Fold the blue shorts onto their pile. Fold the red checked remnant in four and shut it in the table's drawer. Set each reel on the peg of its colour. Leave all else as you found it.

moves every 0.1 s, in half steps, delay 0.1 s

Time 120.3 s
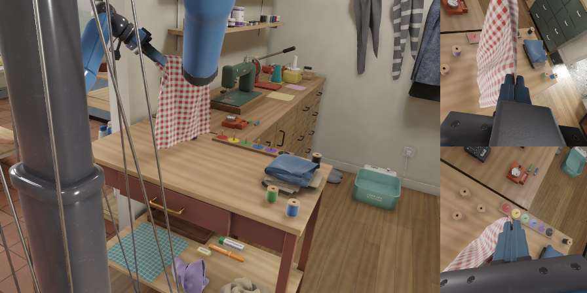C525 R493559568525585547592464516002e487548471 L454559533577561517545467417006e398572460

hold
hold
hold
hold
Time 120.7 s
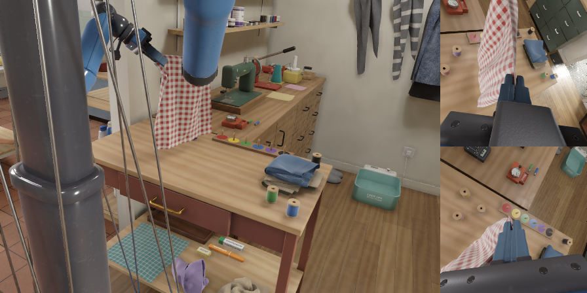C525 R493559568525585547592464516002e487548471 L454559533577561517545467417006e398572460

hold
hold
hold
hold
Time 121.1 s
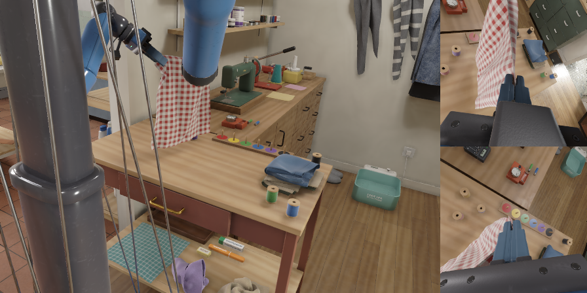C525 R493559568525585547592464516002e487548471 L454559533577561517545467417006e398572461

hold
hold
hold
hold
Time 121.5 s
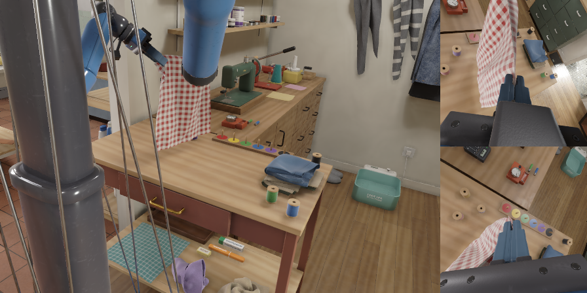C525 R493559568525585547592464516002e487548471 L454559533577561517545467417006e398572460

hold
hold
hold
hold
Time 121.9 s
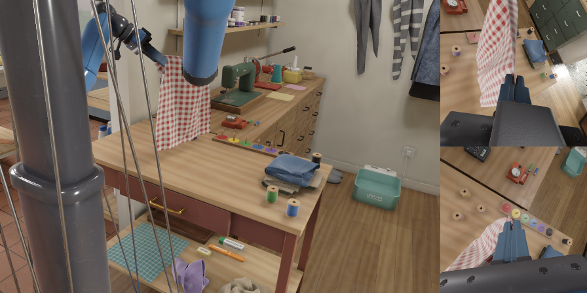C525 R493559568525585547592464516002e487548471 L454559533577561517545467417006e398572460

hold
hold
R501512496497502501500 L504512495497500501500
R505526491 L507526492
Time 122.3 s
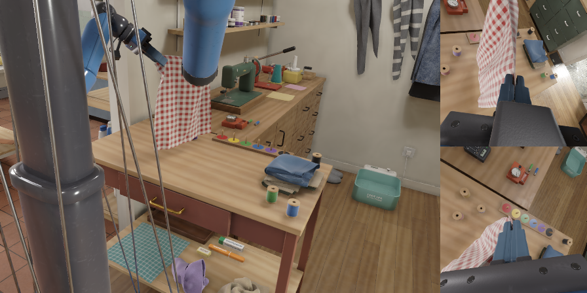C525 R493559568525585547592464516002e487548471 L454559533577561517544466417006e398572460

R509538486497500503500 L510538489497500503500
R512544485494500504500 L513544488497500503500
R514546484494502504500 L514546486497500503500
R515544482494502504500 L514544484494500504500
